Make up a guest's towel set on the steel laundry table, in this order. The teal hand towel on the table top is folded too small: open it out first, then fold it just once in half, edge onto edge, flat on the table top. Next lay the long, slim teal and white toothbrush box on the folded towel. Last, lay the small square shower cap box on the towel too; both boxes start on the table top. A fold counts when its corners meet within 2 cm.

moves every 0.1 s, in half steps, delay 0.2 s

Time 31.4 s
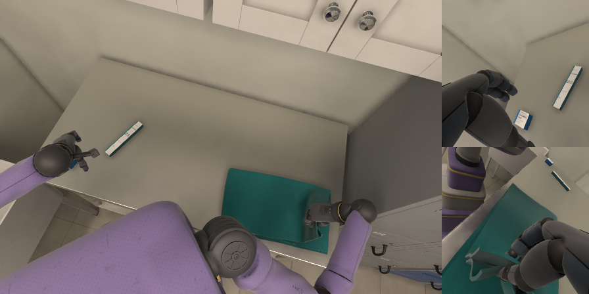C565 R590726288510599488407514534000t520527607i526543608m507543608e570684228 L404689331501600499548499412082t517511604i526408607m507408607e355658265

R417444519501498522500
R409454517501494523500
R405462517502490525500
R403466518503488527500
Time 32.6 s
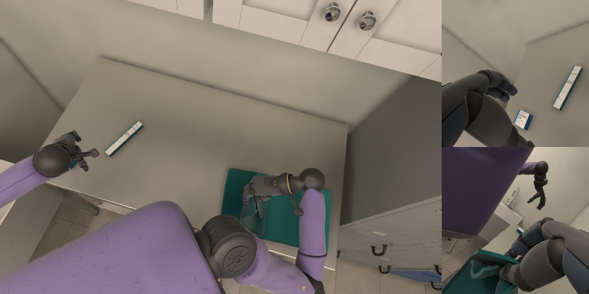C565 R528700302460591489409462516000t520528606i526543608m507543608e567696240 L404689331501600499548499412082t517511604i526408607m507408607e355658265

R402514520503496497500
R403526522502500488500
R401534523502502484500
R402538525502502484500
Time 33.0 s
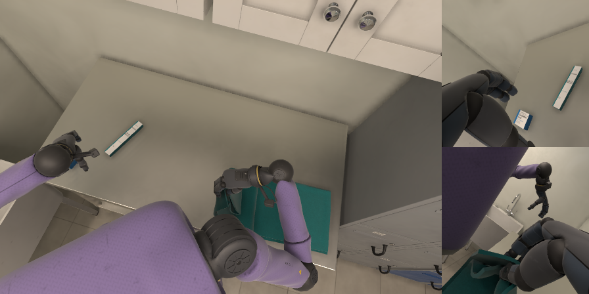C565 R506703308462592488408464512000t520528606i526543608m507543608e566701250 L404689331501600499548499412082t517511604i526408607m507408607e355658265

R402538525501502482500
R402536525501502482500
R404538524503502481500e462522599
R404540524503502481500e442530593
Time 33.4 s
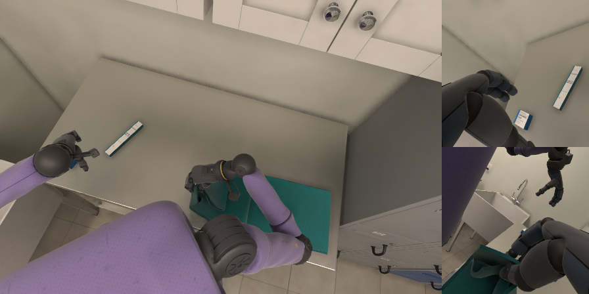C565 R485712313474596488404476513000t520527606i526543608m507543608e565703269 L405689331501600499548499412082t517511604i526408607m507408607e355658265

R405540523502504484500e426532582
R409542522504504483500e418534563
R415548519504506485500e415534545
R420550517505508487500e419532529
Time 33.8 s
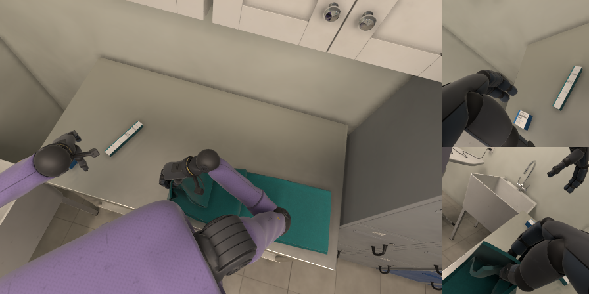C565 R464722319488599489402489514000t520527606i526543608m507543608e550710287 L404689331501600499548499412082t517511604i526408607m507408607e355658265

R426552515505508487500e423528518
R428552514505508487500e423524514
R429554513505508487500e425520508
R434550513504508489500
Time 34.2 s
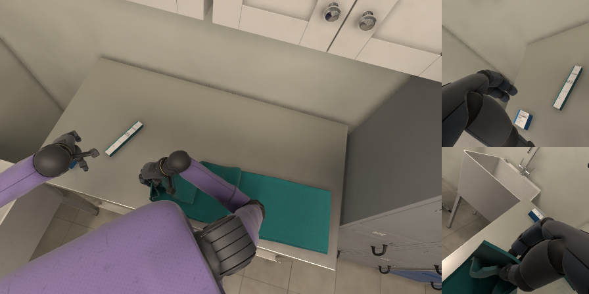C565 R448734323498600493402499520000t520527606i526543608m507543608e533716292 L404689331501600500548499412082t517511604i526408607m507408607e355658265

R438542512505508491500
R446536510506506493500
R452530510504506494500
R460524508503506497500
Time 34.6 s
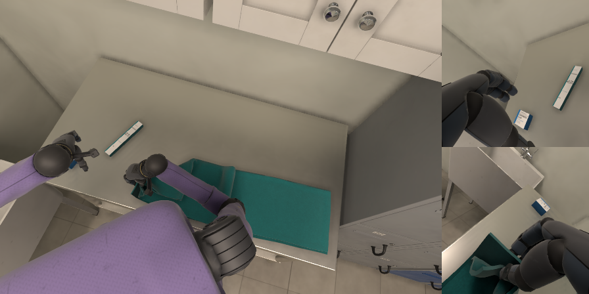C565 R434745326505600496403506525000t520527606i526543608m507543608e519718293 L404689331501600500548499412082t517511604i526408607m507408607e355658265

R466520506503504497500
R476514504
R484508503502502499500
hold
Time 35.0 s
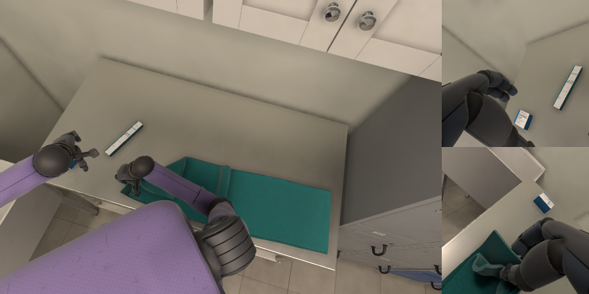C565 R427750328508600497404508528000t519527606i526543608m507543608e511719293 L404689331501600500548499412082t517511604i526408607m507408607e355658265

R499500498
hold
hold
hold
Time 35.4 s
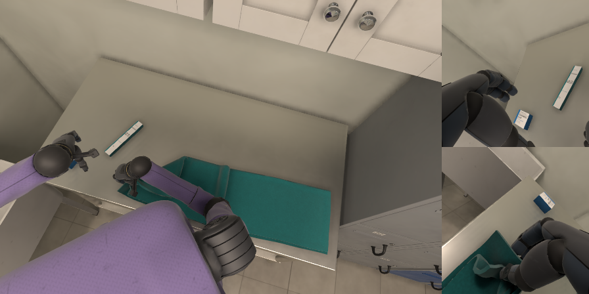C565 R426750328508600497405508529000t519527606i526543608m507543608e510719293 L404689331501600500548499412082t517511604i526408607m507408607e355658265

hold
hold
hold
hold
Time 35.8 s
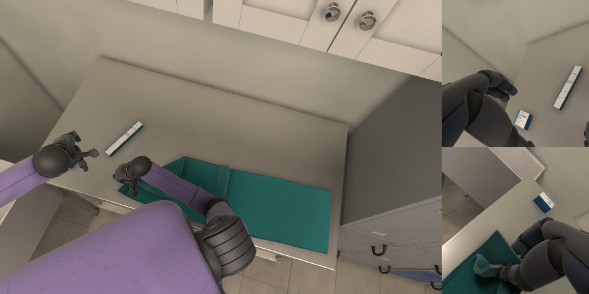C565 R426750328508600497405508529000t519527606i526543608m507543608e510719293 L404689331501600500548499412082t517511604i526408607m507408607e355658265

hold
hold
hold
hold
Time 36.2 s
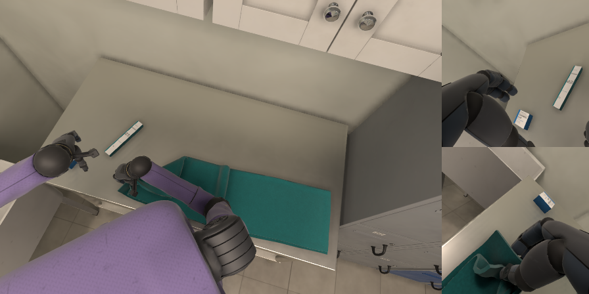C565 R426750328508600497405508529000t519527606i526543608m507543608e510719293 L404689331501600500548499412082t517511604i526408607m507408607e355658265

hold
hold
hold
hold
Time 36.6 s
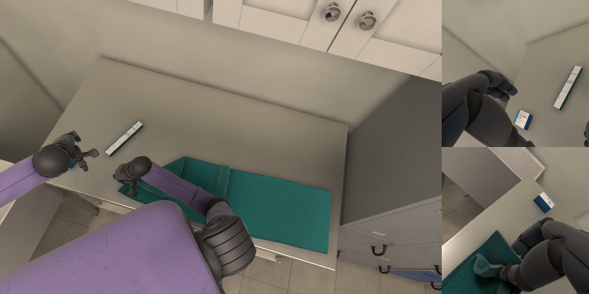C565 R426750328508600497405508529000t519527606i526543608m507543608e510719293 L404689331501600500548499412082t517511604i526408607m507408607e355658265

hold
hold
hold
hold
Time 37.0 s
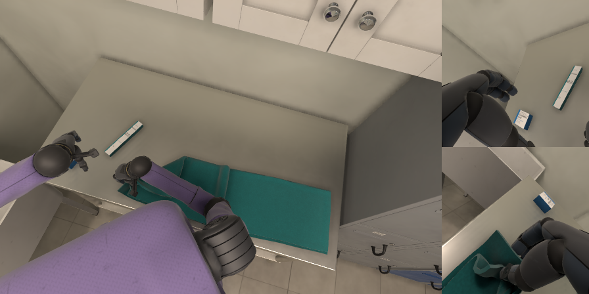C565 R426750328508600497405508529000t519527606i526543608m507543608e510719293 L404689331501600500548499412082t517511604i526408607m507408607e355658265

hold
hold
hold
hold
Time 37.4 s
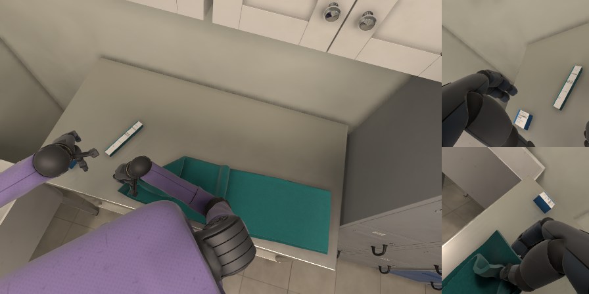C565 R426750328508600497405508529000t519527606i526543608m507543608e510719293 L404689331501600500548499412082t517511604i526408607m507408607e355658265

hold
hold
hold
hold
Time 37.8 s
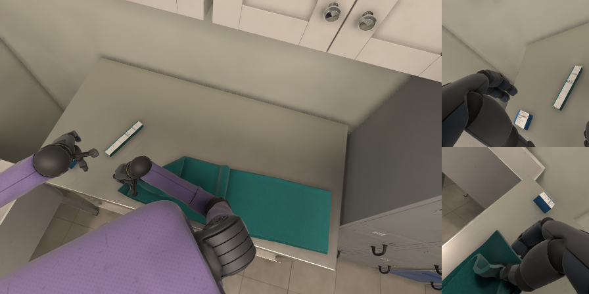C565 R426750328508600497405508529000t519527606i526543608m507543608e510719293 L404689331501600500548499412082t517511604i526408607m507408607e355658265

hold
hold
hold
hold
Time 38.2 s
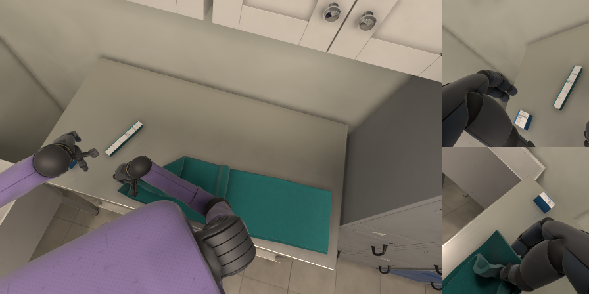C565 R426750328508600497405508529000t519527606i526543608m507543608e510719293 L404689331501600500548499412082t517511604i526408607m507408607e355658265

hold
hold
hold
hold
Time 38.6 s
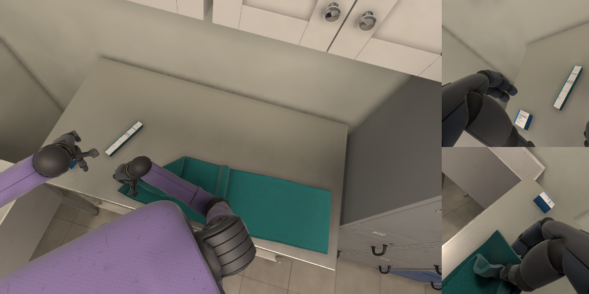C565 R426750328508600497405508529000t519527606i526543608m507543608e510719293 L404689331501600500548499412082t517511604i526408607m507408607e355658265

hold
hold
hold
hold
